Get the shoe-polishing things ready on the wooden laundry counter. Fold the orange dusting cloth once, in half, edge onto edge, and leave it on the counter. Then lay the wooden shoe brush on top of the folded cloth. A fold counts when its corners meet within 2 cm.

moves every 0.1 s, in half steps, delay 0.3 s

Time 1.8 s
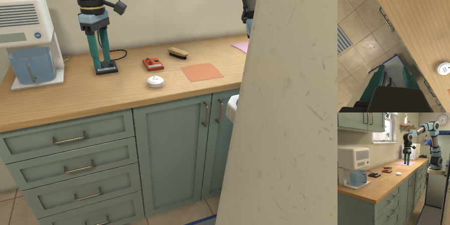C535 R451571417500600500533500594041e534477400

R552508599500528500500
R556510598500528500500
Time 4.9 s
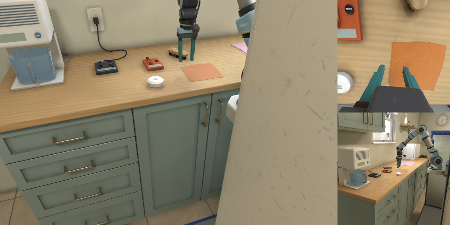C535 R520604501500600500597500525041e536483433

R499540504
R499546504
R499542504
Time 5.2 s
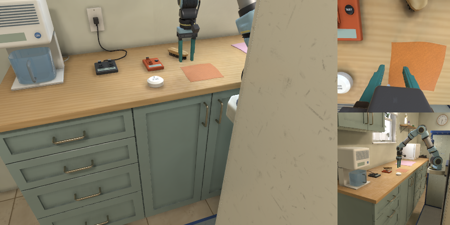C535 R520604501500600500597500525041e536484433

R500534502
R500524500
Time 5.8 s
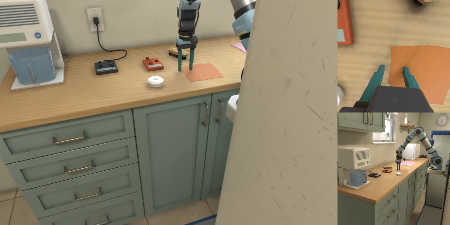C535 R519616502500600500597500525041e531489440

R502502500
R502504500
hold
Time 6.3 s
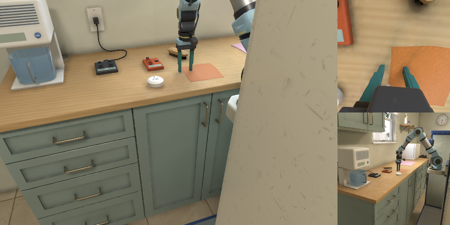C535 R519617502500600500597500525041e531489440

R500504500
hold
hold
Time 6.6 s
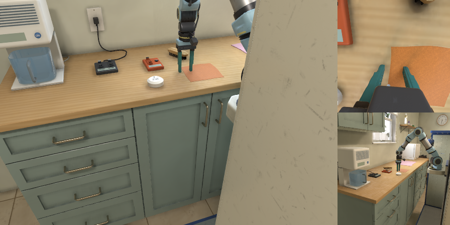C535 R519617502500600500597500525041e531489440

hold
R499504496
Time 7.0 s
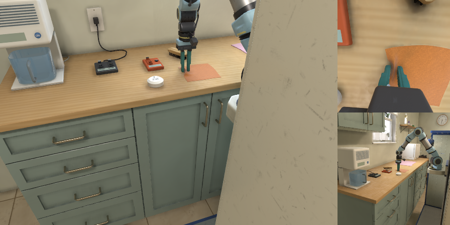C535 R519617502500600501597500525011e531489440

hold
R504490499
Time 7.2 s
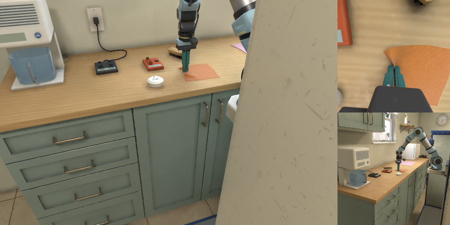C535 R519617502500600501597500525002e531489440

R506476499
R513470503
R517474504498502500500
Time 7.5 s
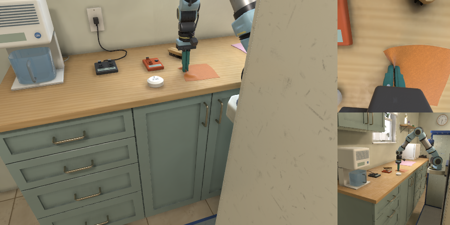C535 R519617502500600501597500525002e531489440

R524478505499502504500
R528480506498502509500e525490500
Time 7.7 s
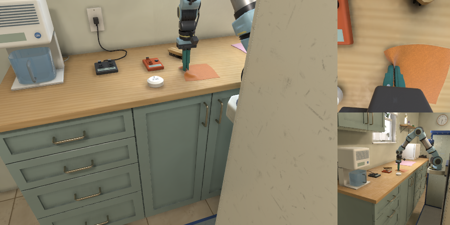C535 R520615502500600500597500525002e532488439

R534484506494500518500
R537488508492500527500
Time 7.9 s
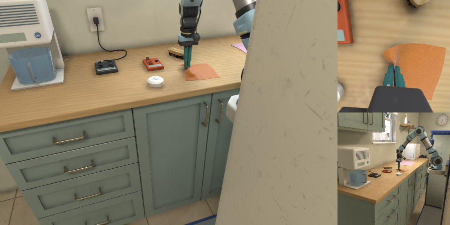C535 R521613503500600500597500525002e534487438

R539492507491500533500
R539496507491500533500
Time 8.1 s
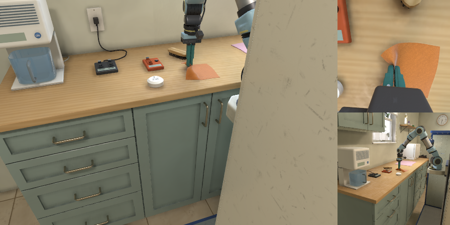C535 R525610503497600499597503524002e536486438

R539500509491500533500
R539504507491500533500
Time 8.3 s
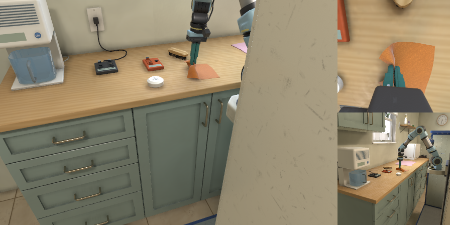C535 R529609504487599497596513524002e542485441

R537508508492500535500
R532510507492500535500
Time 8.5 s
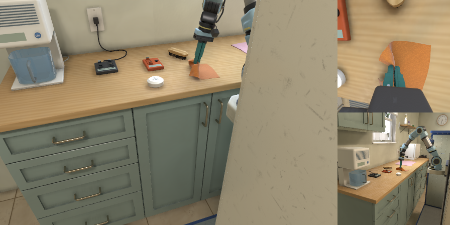C535 R533608505476597494594525524002e549485444

R528514504489500533500
R521516503491500533500
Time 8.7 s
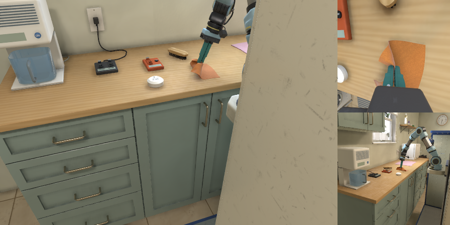C535 R537609506464593491590537523002e555486449

R515516503491502533500
R511514504493502530500
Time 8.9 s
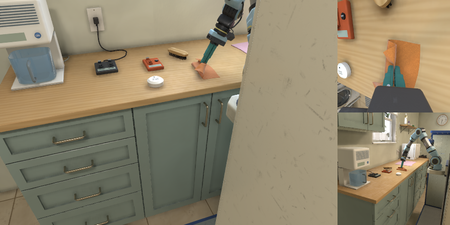C535 R540610507453587488585549522002e560489454

R507508503496500519500
hold
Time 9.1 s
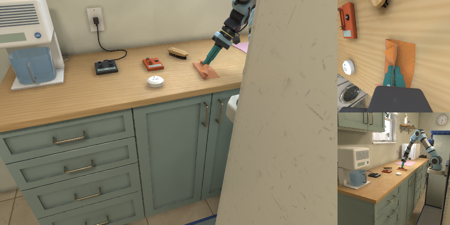C535 R543612507443581485578559520002e565493460

R500500498
hold
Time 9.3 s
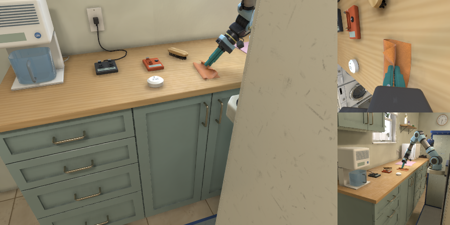C535 R544613508434573484571568518002e570497464

hold
hold
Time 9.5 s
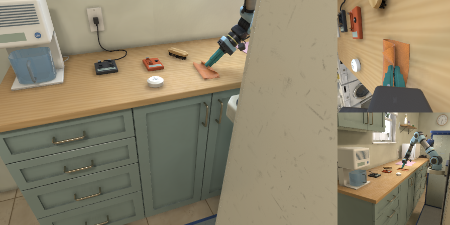C535 R544614508432571483569571518002e572498466

R502488500498500500540
R502480500500500500540
R502478500501500496540
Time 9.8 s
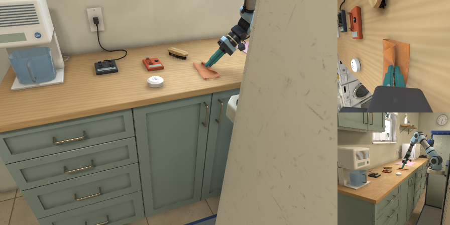C535 R544614508432571483569570518002e572498466

R502480500504500489540
R502478501505500478540
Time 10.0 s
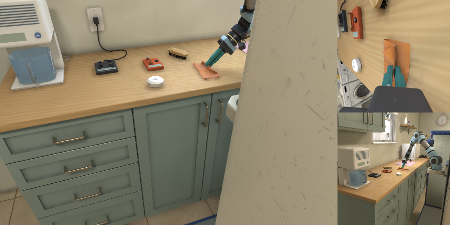C535 R544613508432571483569571517009e572498465

R504474501508500471540
R508470500509500467539
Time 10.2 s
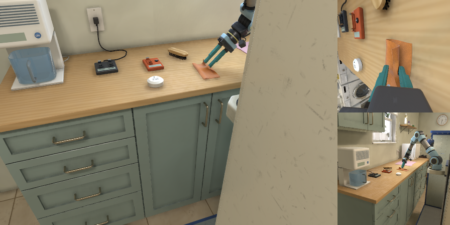C535 R544611508432572483570570517023e571496464

R507464503510498465500
R497456513514490472500
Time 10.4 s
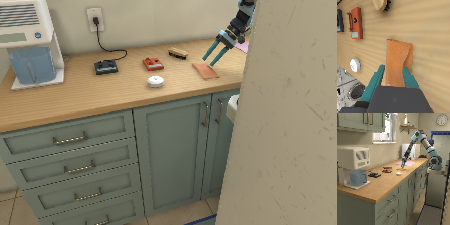C535 R545608508440579485576562519042e569493460

R484454526518482481500
R463462546519478485500
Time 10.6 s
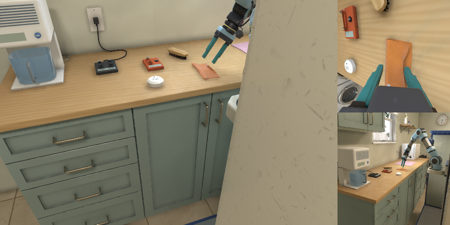C535 R546605508450586488583551521052e565489454

R447472562519478485500
R437480572519478485500
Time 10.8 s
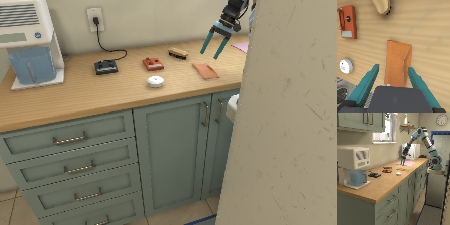C535 R545600510459591491587542527070e561486449

R433488575518480488500
R432496576518480488500
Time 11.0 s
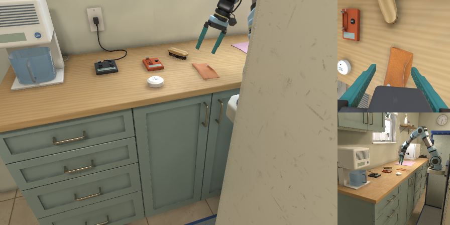C535 R542597513463593493586537535080e559484447

R432500576518480488500
R435504573518480490500
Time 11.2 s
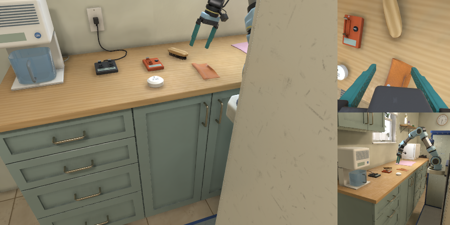C535 R534595523470595498584527546080e555486448

R442510567520480489500
R454516556522478487500
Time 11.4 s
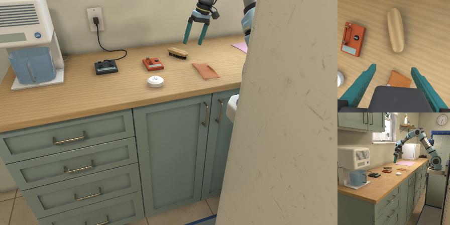C535 R526594532475597501582520554080e550489451

R468518540520478487500
R484510520512486491500
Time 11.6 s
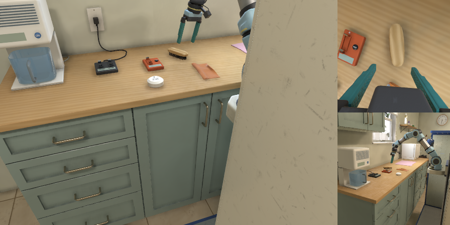C535 R520595539479598506578514561080e545493455

R495502505
hold
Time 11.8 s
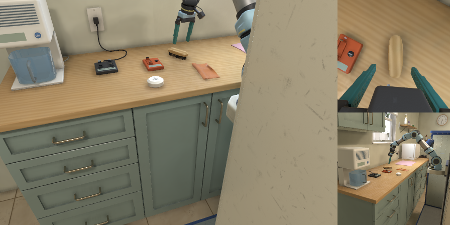C535 R515597545483598511573505568080e541496458

R502498500
R502502500
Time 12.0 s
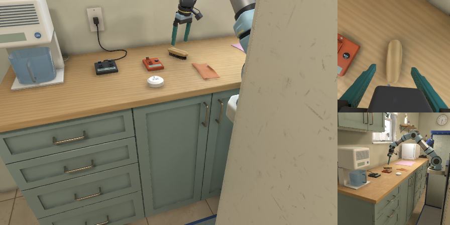C535 R513598547485598514570500571080e539498458

R500520498
R500540498500498500500
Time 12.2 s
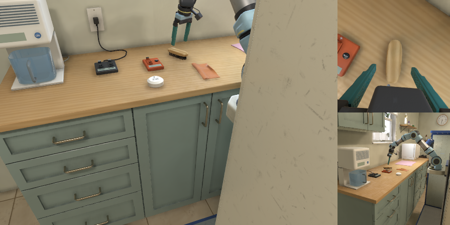C535 R513598547485598514570500571080e539498458

R498552499500496500500
R496552501500496500500
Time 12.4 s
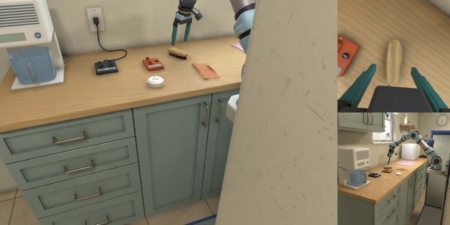C535 R514599547485598514570500571080e539498458

R494544501
R494534501
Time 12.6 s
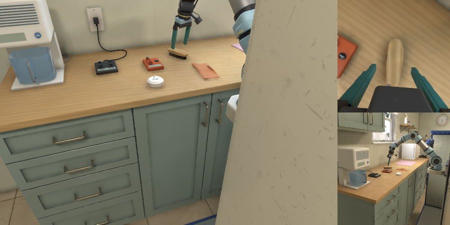C535 R513604547485598514570500572080e538499460

R498518500
R500506500
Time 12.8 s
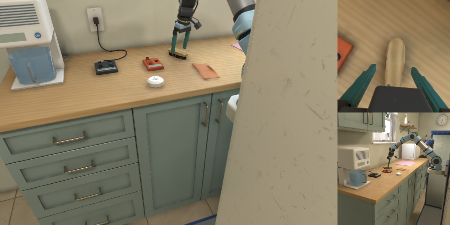C535 R513610547485598514569500573080e538502462

hold
hold
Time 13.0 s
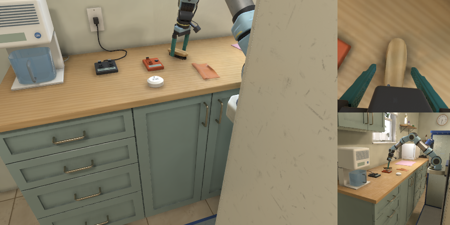C535 R512613547485598514569500573080e537503464

hold
hold
hold
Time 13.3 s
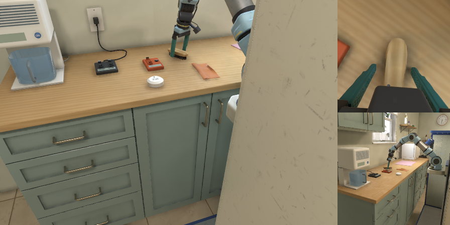C535 R512613547485598514569500573080e537504464

R501498498
Re495498495
hold
R500498500
hold
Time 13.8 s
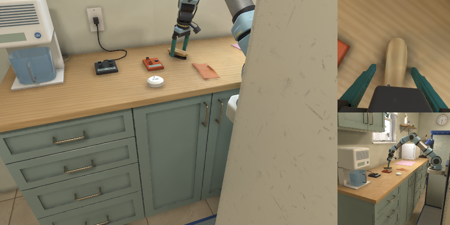C535 R512613547485598514569500573080e537504464

R502498500500500500493
hold
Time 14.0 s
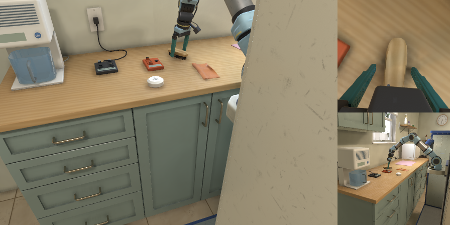C535 R512613547485598514569500573080e536504464

hold
R500498498502500500493
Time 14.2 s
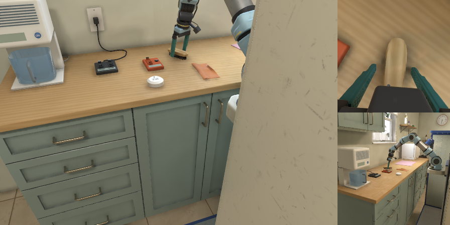C535 R512613547485598514569500573080e536504464

hold
R500498500500500502493
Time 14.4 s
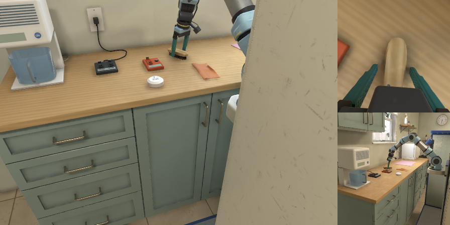C535 R512613547485598514569500573073e536504464

hold
R502498500500500500493
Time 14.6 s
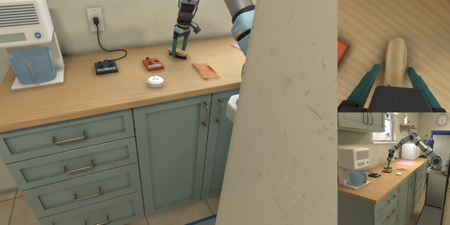C535 R512613547485598514569500573066e536504463

hold
R500498498500500500493
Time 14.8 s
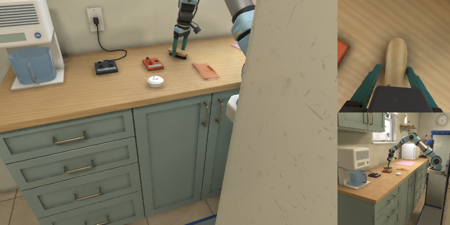C535 R512613547485598514569500573059e536504463

hold
R500498500500500500493
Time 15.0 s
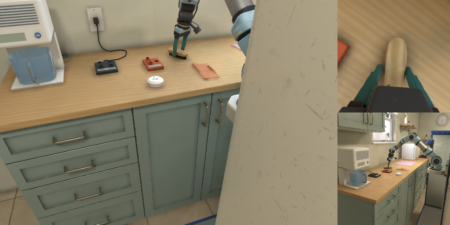C535 R512613547485598514569500573052e536504464

hold
hold
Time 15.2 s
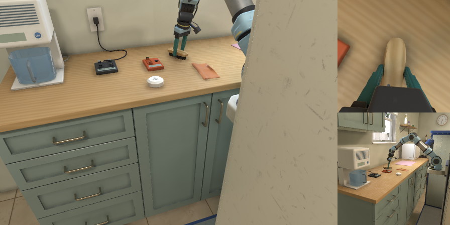C535 R512613547485598514569500573046e536504463

R503488495
R504472493
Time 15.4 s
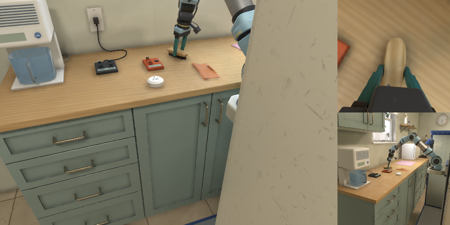C535 R512613547485598514569500573045e536504463

R510456483500502500500
R517450467500508500500
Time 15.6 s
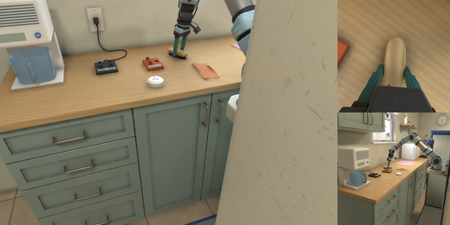C535 R512613547485598514569500573045e536504464

R527452450500514500500
R536456434500520500500
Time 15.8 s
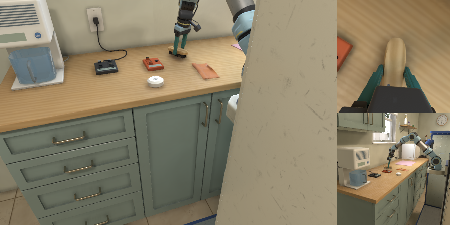C535 R513610546485598514569500573045e537502462

R543464420500522500500
R547474413500522498500
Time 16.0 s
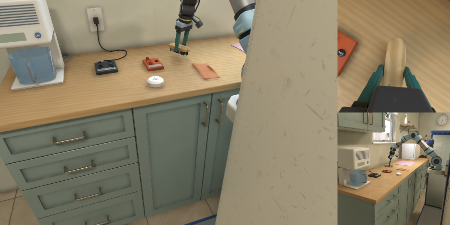C535 R515604542485598515572500570045e538498458

R549486410498524499500
R549496410498526500500
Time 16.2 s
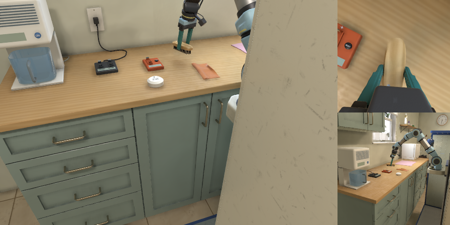C535 R519600535486598517577500564045e540492451

R549504412498528500500
R548514415500530498500
